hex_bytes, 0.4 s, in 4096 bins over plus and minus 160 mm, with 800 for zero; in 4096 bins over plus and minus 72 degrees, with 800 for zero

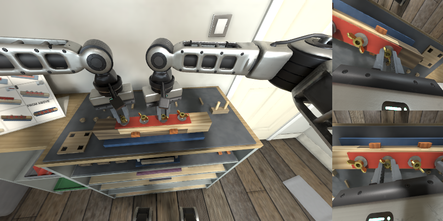R -11 301 276, 0 100 1, -95 1 -31, 18. L -155 300 262, 0 100 0, -95 0 -31, 18. Base. Head 0 45. Camera 421, 0 71 71, 100 0 0

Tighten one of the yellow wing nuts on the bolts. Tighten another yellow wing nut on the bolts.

80980E7F67FD80660C7227FC7FE8048037F76077F7800800800800800
